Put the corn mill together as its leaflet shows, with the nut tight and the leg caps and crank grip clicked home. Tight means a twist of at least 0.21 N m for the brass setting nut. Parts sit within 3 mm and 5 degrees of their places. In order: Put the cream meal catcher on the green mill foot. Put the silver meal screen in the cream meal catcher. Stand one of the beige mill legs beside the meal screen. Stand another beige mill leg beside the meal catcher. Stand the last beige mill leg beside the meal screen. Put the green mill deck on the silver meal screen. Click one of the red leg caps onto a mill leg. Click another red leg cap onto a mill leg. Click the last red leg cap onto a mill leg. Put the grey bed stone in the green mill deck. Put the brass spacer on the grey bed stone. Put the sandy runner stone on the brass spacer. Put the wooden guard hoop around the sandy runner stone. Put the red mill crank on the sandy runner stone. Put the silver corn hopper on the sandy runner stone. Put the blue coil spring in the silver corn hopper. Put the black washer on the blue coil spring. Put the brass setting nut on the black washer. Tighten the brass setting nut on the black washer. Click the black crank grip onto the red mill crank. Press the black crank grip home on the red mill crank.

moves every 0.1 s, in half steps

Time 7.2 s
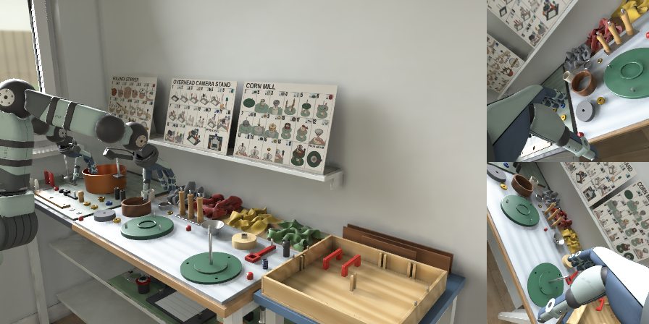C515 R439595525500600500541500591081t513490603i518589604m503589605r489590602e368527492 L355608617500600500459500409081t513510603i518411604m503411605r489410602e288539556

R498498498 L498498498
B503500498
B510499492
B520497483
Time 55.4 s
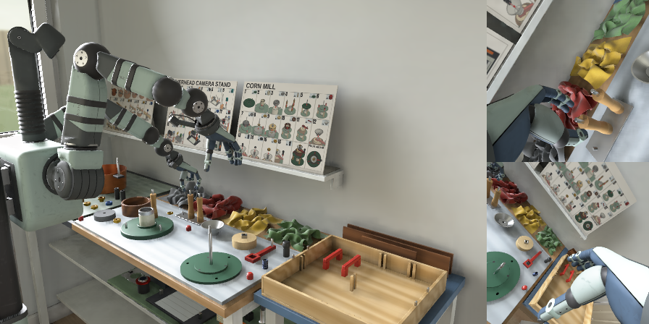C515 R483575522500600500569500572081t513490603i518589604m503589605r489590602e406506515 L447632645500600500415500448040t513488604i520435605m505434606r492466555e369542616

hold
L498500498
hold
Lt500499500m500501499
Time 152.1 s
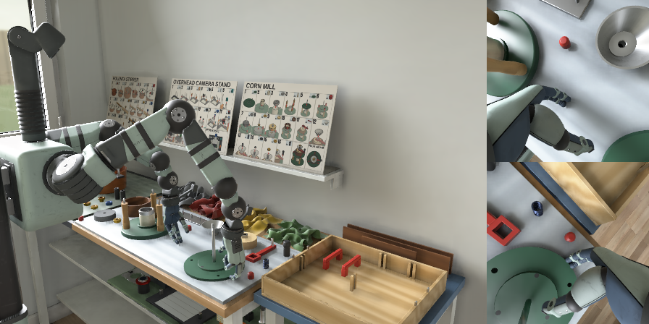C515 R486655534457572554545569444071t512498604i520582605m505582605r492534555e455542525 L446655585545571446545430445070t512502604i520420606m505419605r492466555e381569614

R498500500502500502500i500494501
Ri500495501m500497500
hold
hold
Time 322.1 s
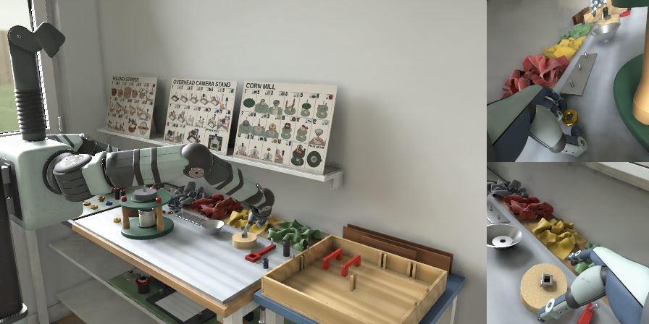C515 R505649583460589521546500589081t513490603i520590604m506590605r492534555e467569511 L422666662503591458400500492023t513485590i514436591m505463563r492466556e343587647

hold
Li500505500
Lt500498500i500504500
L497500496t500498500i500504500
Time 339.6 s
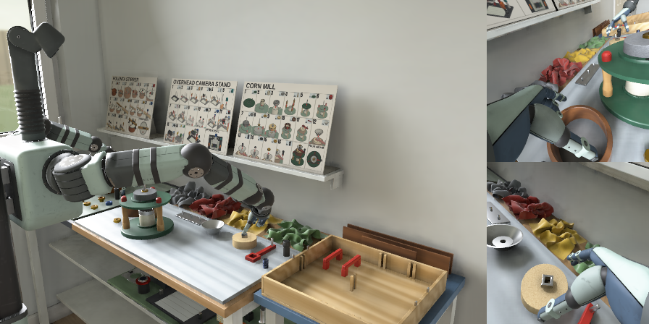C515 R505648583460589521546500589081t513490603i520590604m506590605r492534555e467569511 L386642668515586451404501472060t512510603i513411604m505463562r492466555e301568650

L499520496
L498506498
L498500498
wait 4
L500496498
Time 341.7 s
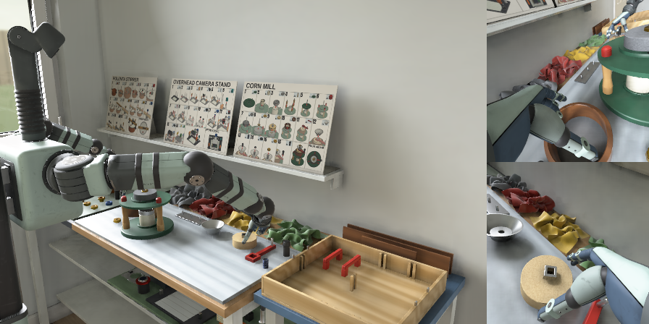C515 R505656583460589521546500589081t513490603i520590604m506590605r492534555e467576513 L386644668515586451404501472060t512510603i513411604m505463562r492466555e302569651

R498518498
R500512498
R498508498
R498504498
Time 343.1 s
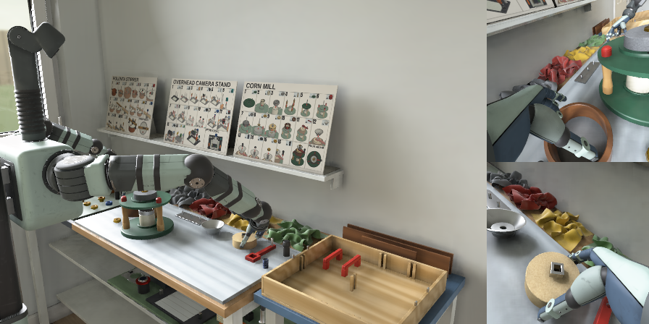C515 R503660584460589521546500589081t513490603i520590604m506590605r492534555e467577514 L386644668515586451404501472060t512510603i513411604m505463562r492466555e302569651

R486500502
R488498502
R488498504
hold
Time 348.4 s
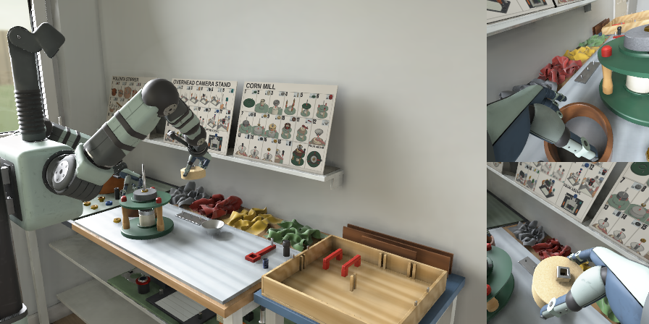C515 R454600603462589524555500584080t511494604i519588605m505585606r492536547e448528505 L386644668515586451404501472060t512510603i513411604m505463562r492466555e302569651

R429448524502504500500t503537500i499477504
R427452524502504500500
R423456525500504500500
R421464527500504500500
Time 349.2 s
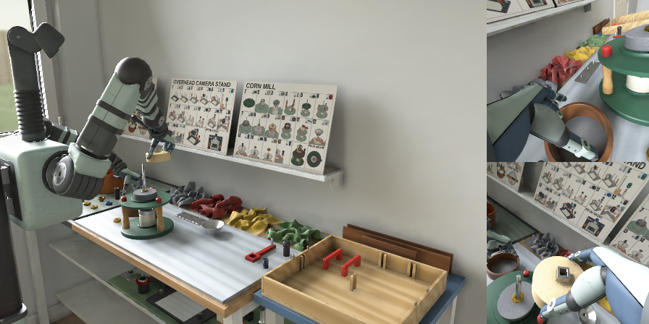C515 R422589616464589526559500580080t511493604i520588605m505585606r492536547e430515518 L386644668515586451404501472060t512510603i513411604m505463562r492466555e302569651

R416500534502502500500
R428502528502504500500
R445504521
R469512511
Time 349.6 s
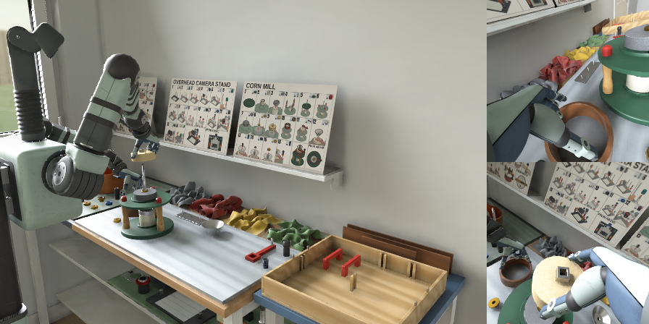C515 R408590623465589528561500579080t511493604i520588605m505585606r492536547e420513527 L386644668515586451404501472060t512510603i513411604m505463562r492466555e302569651

R488518502
R499514496
R501504496
hold
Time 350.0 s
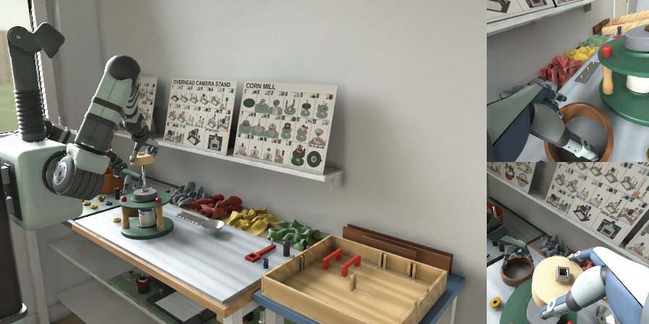C515 R407593623464589528561500579080t511493604i520588605m505585606r492536547e420514530 L387644668515586451404501472060t512510603i513411604m505463562r492466555e302569651

hold
hold
Rt503537500i498476503m501481499
R503496495
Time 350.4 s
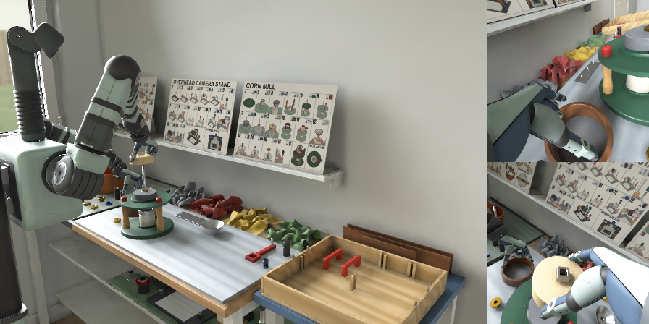C515 R407593623465589528561500579080t511493604i520587605m505585606r492536547e420514530 L386644668515586451404501472060t512510603i513411604m505463562r492466555e302569651

hold
hold
hold
R501496494500500502500
R503496491503500506500
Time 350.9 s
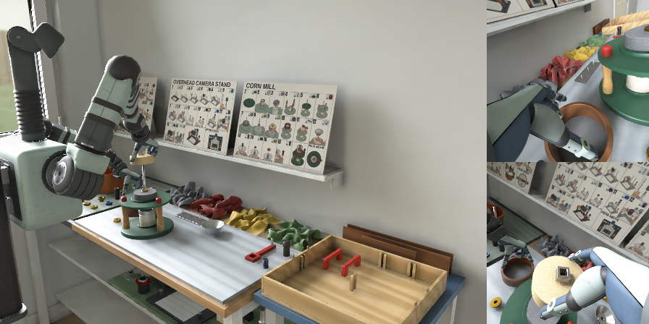C515 R407593623464589528561500579080t511493604i519587605m505585606r492536547e420514529 L386644668515586451404501472060t512510603i513411604m505463562r492466555e302569651

R506496489506500509500
R507496491505500507500
hold
R499498496
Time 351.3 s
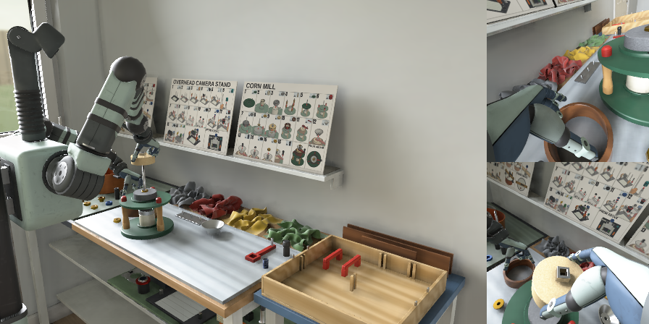C515 R408593622460587530561501579080t511493604i519587605m505585606r492536547e424515528 L386644668515586451404501472060t512510603i513411604m505463562r492466555e302569651

R497500496
R497502496
R499502496
R501502496
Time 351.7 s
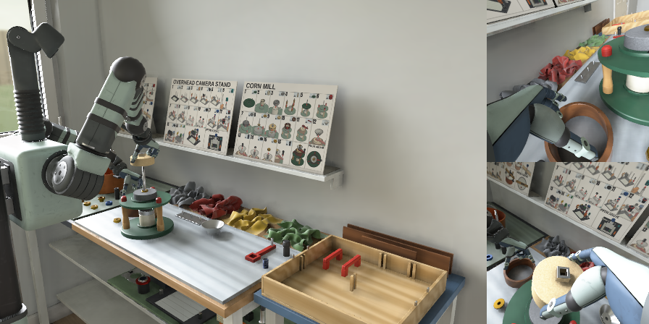C515 R408594622460587530561501579080t511493604i519587605m505585606r492536547e424515528 L386644668515586451404501472060t512510603i513411604m505463562r492466555e302569651

R501502494
R501504494
R499506496
R499506496
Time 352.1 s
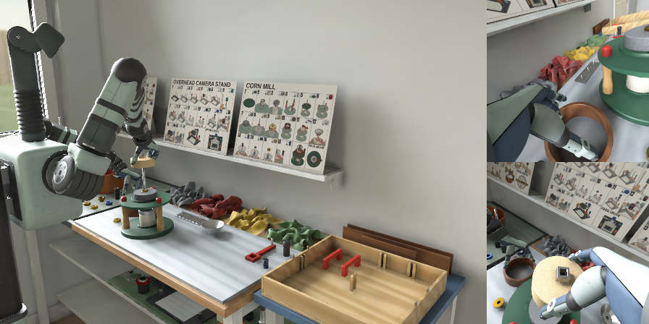C515 R408596622460587530561501579080t511493604i519587605m505585606r492536547e424516529 L386644668515586451404501472060t512510603i513411604m505463562r492466555e302569651

R499506496
R501506496
R501508496
R501508496
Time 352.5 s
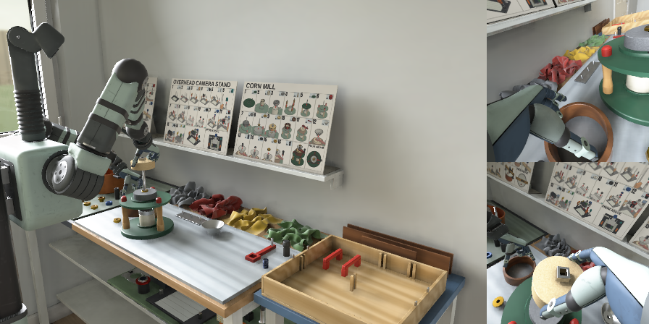C515 R408598622460587530561501579080t511493604i519587605m505585606r492536547e424516530 L386644668515586451404501472060t512510603i513411604m505463562r492466555e302569651

R499508496
R499504496
hold
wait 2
R499498496502500500500t504536500
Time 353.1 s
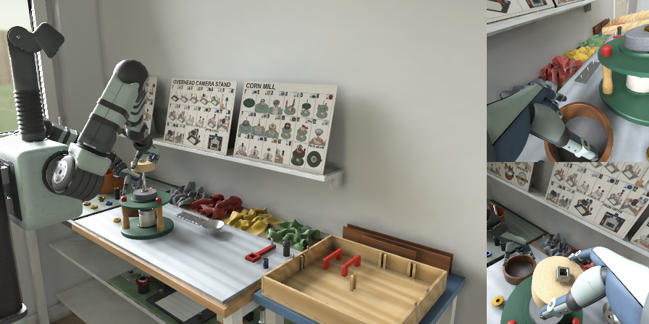C515 R408600622460587530561500579080t511493604i519587605m505585606r492536547e425517531 L386644668515586451404501472060t512510603i513411604m505463562r492466555e302569651

R500500498
R500502498502500498500
R502502498
R501506496
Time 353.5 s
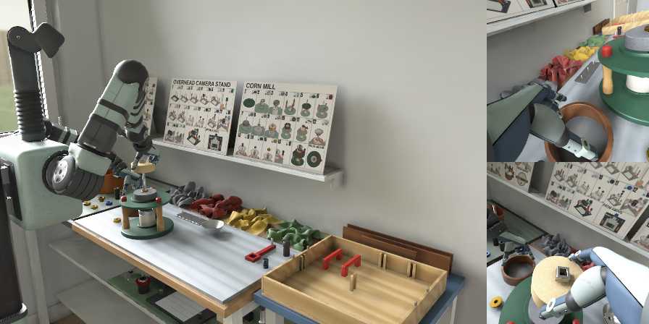C515 R408601622461587531561499579080t512493604i519586605m505584606r492536547e425517532 L386644668515586451404501472060t512510603i513411604m505463562r492466555e302569651

R501506496
R499506496
R499506496
R499506496
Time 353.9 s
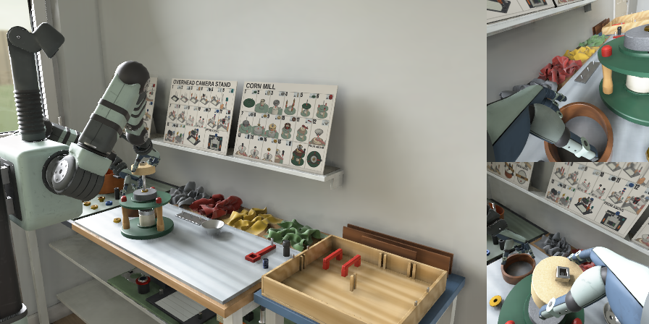C515 R408603622461587531561499579080t513493604i519586605m505584606r492536547e425518533 L386644668515586451404501472060t512510603i513411604m505463562r492466555e302569651

R502506498t501536500i499478503
R501506496
R499508494
R499510494
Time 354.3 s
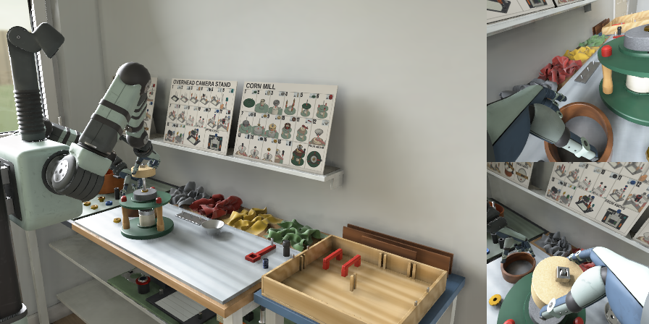C515 R408605622461587531561499579080t511493604i520586605m505584606r492536547e425519535 L386644668515586451404501472060t512510603i513411604m505463562r492466555e302569651

R499510496
R499508496
R499506496
R499506496
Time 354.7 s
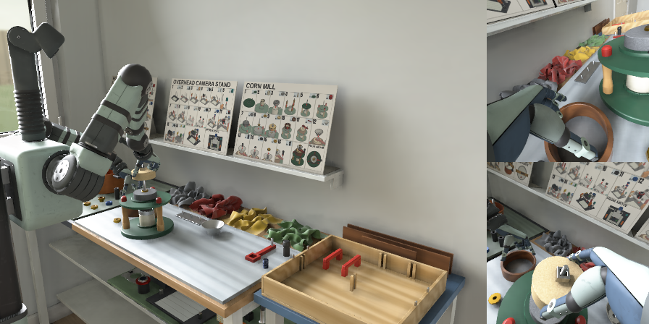C515 R408608622461587531561499579080t511493604i520586605m505584606r492536547e426520536 L386644668515586451404501472060t512510603i513411604m505463562r492466555e302569651

R501508496
R501508496
R499508496
R499508496
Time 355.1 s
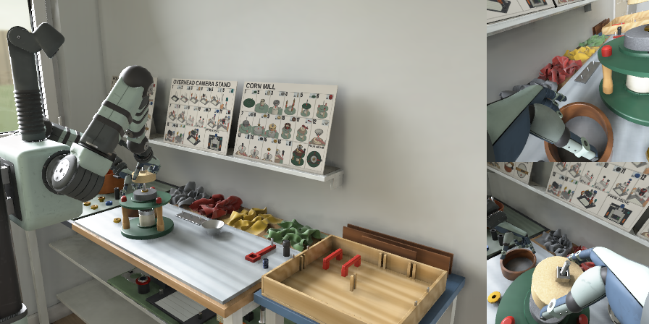C515 R408610622461587531561499579080t511493604i520586605m506584606r492536547e426521538 L386644668515586451404501472060t512510603i513411604m505463562r492466555e302569651

R499508496e512512510
R501508496t504536500m499481499e514512510 Le500508502
R501508496e510510509
R501508496e504510510
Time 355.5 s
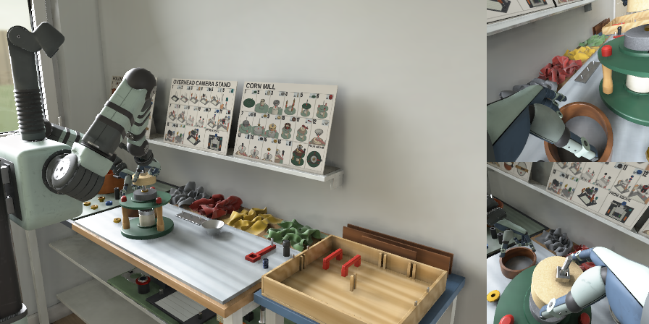C515 R408613622461587531561499579079t512493604i519586605m505584606r492536547e428522539 L386644668515586451404500472060t512510603i513411604m505463562r492466555e302570651

R499508496e504510510
R501508496e504510510
R501508496e504510510
R501508496e504510510
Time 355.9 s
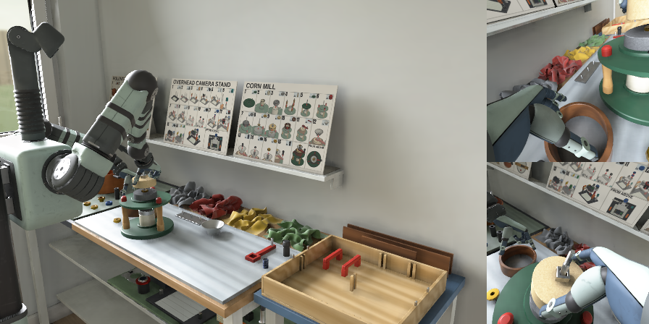C515 R408615622461587531561499579079t512493604i519586605m504584606r492536547e429524541 L386644668515586451404501472060t512510603i513411604m505463562r492466555e302570651

R501508496e504508510
R501508496e504510510
R500508498t501536500m501482499e504510510
R499506496e501508508
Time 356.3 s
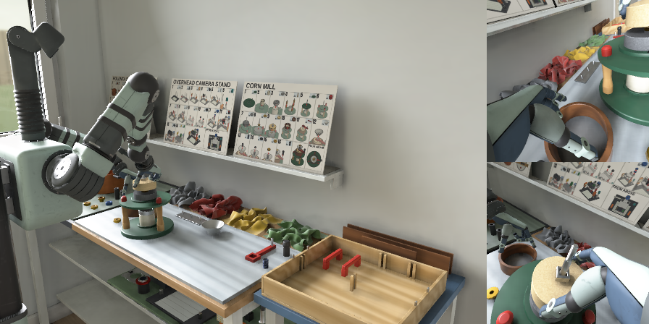C515 R408618623461587531561499579079t512493604i519586605m505584606r492536547e429525542 L386644668515586451404501472060t512510603i513411604m505463562r492466555e302570651

R499504496
R499506496
R501506496
R501504496
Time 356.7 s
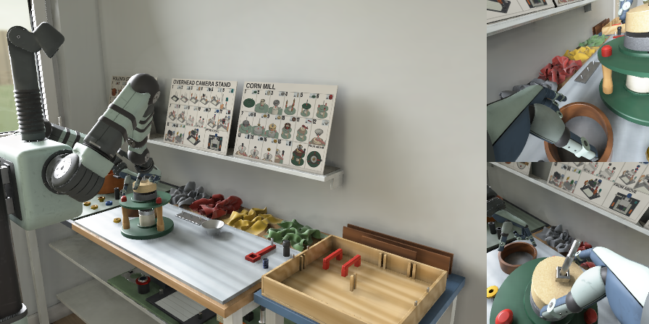C515 R408620622461587531561499579079t511493604i519586605m505584606r492536547e429526543 L386644668515586451404501472060t512510603i513411604m505463562r492466555e302570651

R499502496
R499502496
hold
R501500496
R501502496
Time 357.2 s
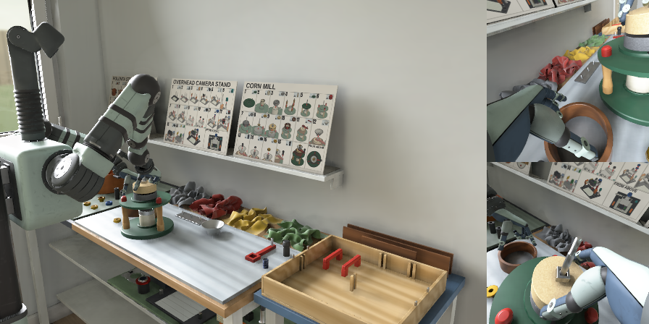C515 R408620622461587531561499579079t511493604i520586605m505584606r492536547e430527544 L386644668515586451404501472060t512510603i513411604m505463562r492466555e302570651

R499496496
R499496496
hold
hold
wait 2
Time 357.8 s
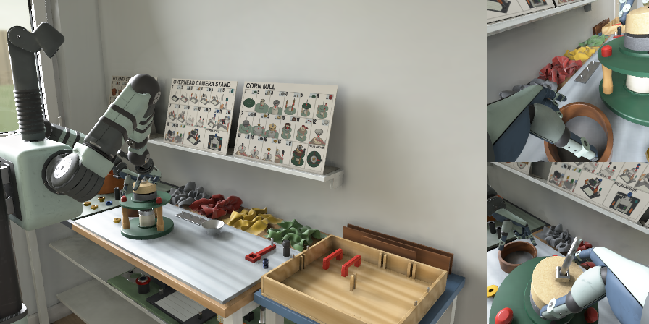C515 R408620622461587531561499579079t511493604i520586605m505584606r492536547e430527544 L386644668515586451404501472060t512510603i513411604m505463562r492466555e302570651

R500500498t502532501i499481503m500483499
Rt501514502i499491502m500492500
R499500496t500499500i500501500m500501500
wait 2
Rt500501500i500499500m500501500
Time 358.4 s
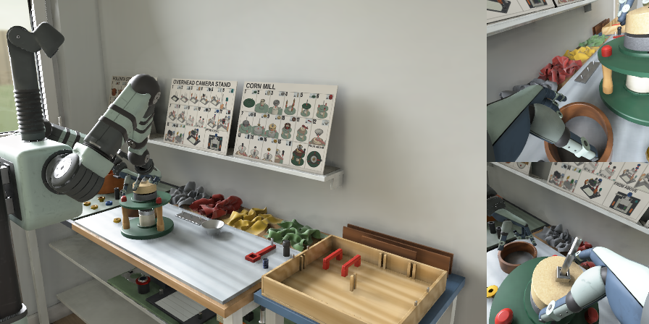C515 R408620622461587531561499579081t511490603i520589604m505586606r492536547e430527544 L386644668515586451404501472060t512510603i513411604m505463562r492466555e302570651

Rt500499500i500501500m500502500
Rt500498499m500503500
Rm500502500
hold
Ri499500500
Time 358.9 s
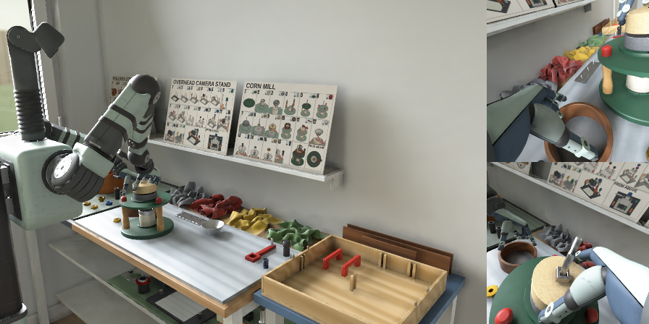C515 R408620622461587531561499579081t511489602i520589604m506588606r492536547e430527544 L386644668515586451404501472060t512510603i513411604m505463562r492466555e302570651

hold
hold
Rt500500501
hold
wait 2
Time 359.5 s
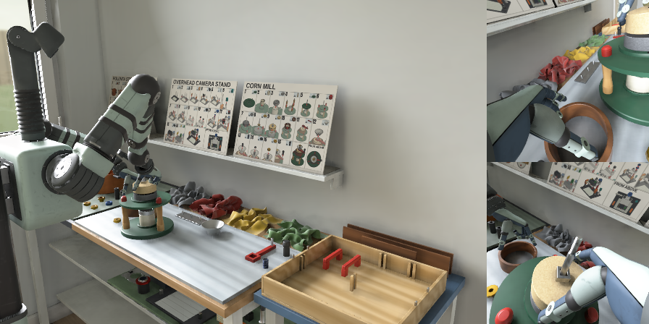C515 R408620622461587531561499579081t511488603i519590604m506588606r492536547e430527544 L386644668515586451404501472060t512510603i513411604m505463562r492466555e302570651

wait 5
Ri500499500
hold
hold
hold
hold
Ri500502499
hold
hold
Rt501501500i501502499
hold
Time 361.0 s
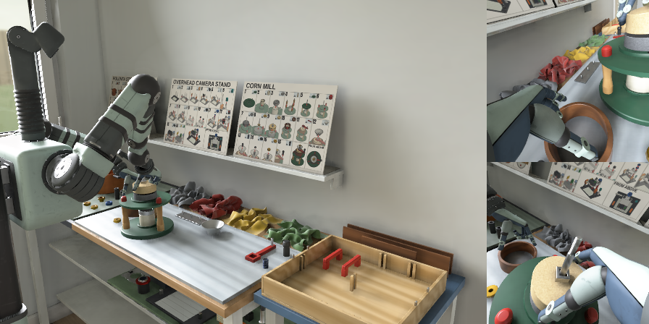C515 R408620622461587531561499579081t512489603i520588605m506588606r492536547e430527544 L386644668515586451404501472060t512510603i513411604m505463562r492466555e302570651

Ri501503499
R503492493i500503499
R511482490
R523470482t500499500i500501500r500500501
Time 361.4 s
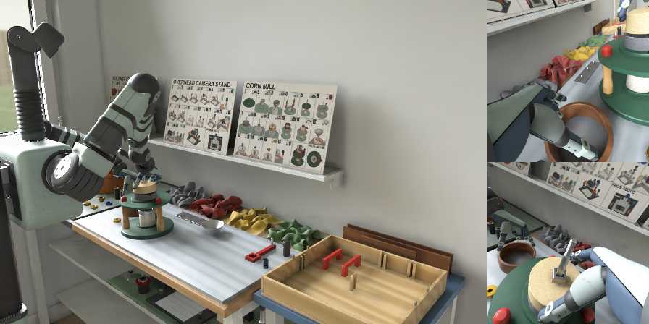C515 R409618621461587531561499579081t512489603i520591604m506588606r492536547e430526542 L386644668515586451404501472060t512510603i513411604m505463562r492466555e302570651

R532462472i500499500m500501500r500499504
R548464458t500500501r500498505
R562474447t500503501i500497501m500498499r500498506
R572486444500496498500t500502501i500499501m500500499
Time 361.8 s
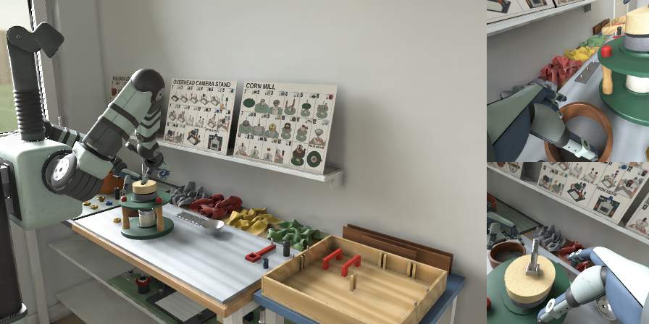C515 R420612613461587531561499579081t512489603i520589604m506588605r492534553e436523530 L386644668515586451404501472060t512510603i513411604m505463562r492466555e302570651

R574494447499490496500t500503501i500497501r500500503
R571506454498482490500i500498501m500499500
R571514462499474484500i500499500
R569520466499470480500t500503501i500499500m500496501
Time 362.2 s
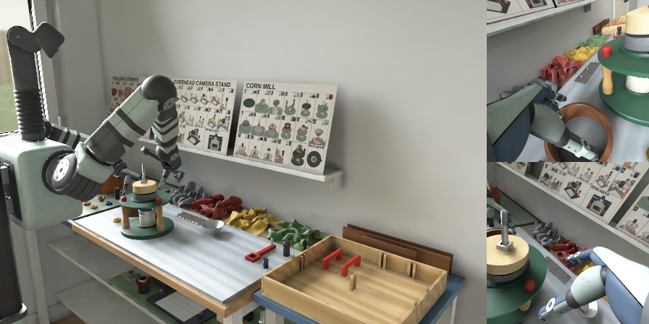C515 R435614604465590525548495587081t512491604i520585606m506587605r492534555e445526516 L386644668515586451404501472060t512510603i513411604m505463562r492466555e302570651

R571522466498468478500t500508502
R571522464498468478500t500502501i500503499m500499500
R569520462499468480500t500503500i500502499m500497500
R568520460499468480500t500502500i500501499m500496500
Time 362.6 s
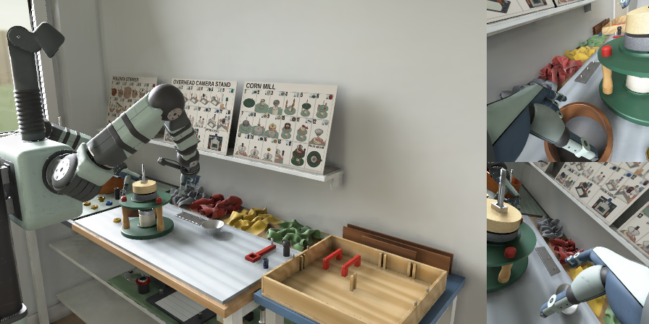C515 R450619597474595517526490596075t512495605i519582607m505584605r492534555e451532509 L386644668515586451404501472060t512510603i513411604m505463562r492466555e302570651

R570522460499468480500t500503500i500499499m500495500
R571522462499468480500t500504500i500498499m500496500
R569524464501468480500t500501500i501497499m500496500
R567524465500468478500t500503499i501498498m500495500
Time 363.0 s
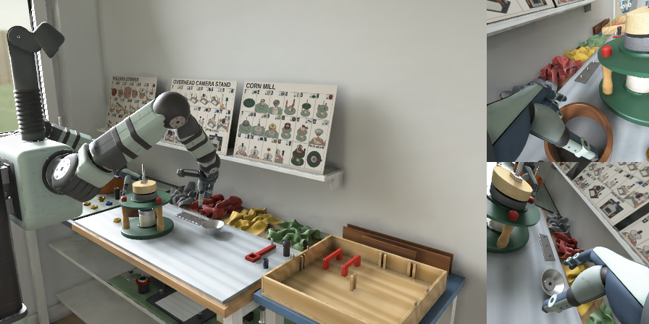C515 R465624589485598512502488599065t512500605i520576608m505578606r492534555e454536506 L386644668515586451404501472060t512510603i513411604m505463562r492466555e302570651

R565522465498468478500t500505499i501510498m500495500
R567522463499468480500t500507499i500512498m500495500
R569522462499468480500t500503500m500495500
R569524464499468480500t500503500m500495500
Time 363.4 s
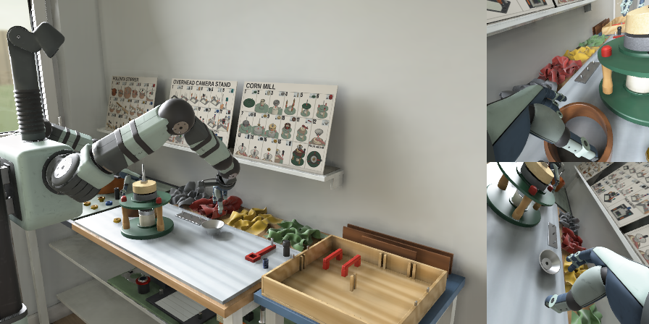C515 R480629582497600509477491597062t513505605i520587605m505572606r492534555e457540507 L386644668515586451404501472060t512510603i513411604m505463562r492466555e302570651

R569524464498468478500t500502500i500499500m500499499
R567524465498470478500t501512499i500494502m500495499r500500499
R567526463499470480500t500500499i500499500m500498500r500500501
R567532465501468480500t500501500i500498499m500495500
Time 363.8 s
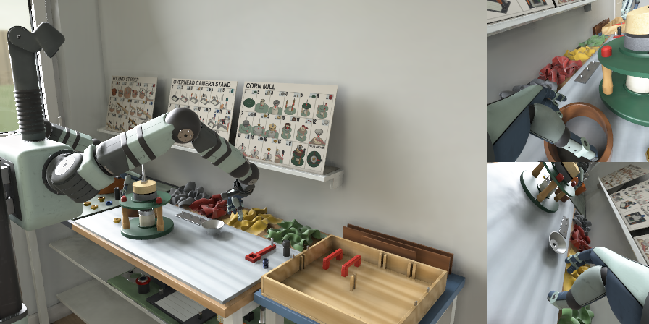C515 R495634575510599508455497589052t513511604i520583606m505568605r492534555e460546509 L386644668515586451404501472060t512510603i513411604m505463562r492466555e302570651

R564540467501468482500t499501500i500496499r500500501
R560552470504470485500i500492499m500498500
R556562473508470487500t500503500i500491500
R548562474508474489500i500490500
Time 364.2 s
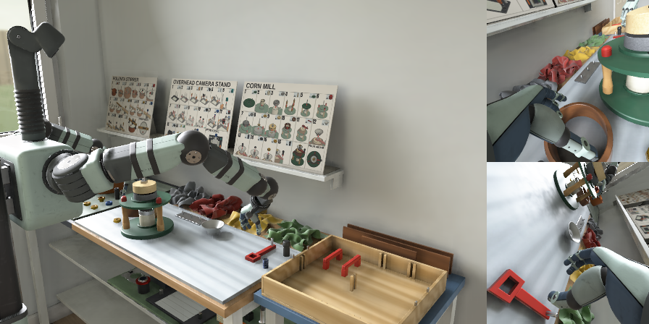C515 R508646569518597515436500577045t512512604i520574605m505566605r492534556e465561512 L386644668515586451404501472060t512510603i513411604m505463562r492466555e302570651

R539552477507478491500i500499500m500499500
R529540481505484493500t501511499i500497500m500494499r500500499
R520530487505488495500t500501500m500500501r500500499
R511516492504492497500t500499500i500495500m500501500r500500499
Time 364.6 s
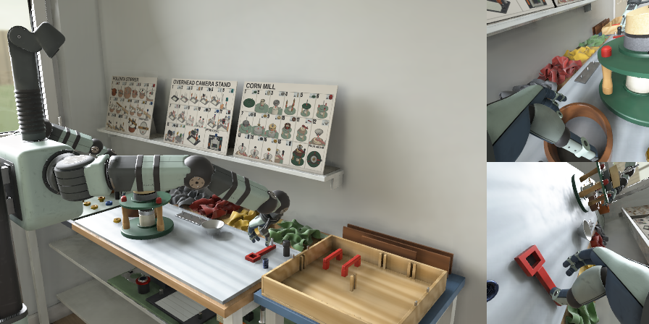C515 R514654566520596521428500569037t513517604i520570605m505563605r492534555e467578512 L386644667515586451404501472060t512510603i513411604m505463562r492466555e302570651

R501506496i500495500r500500501
Rr500500501
hold
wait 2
R496498501
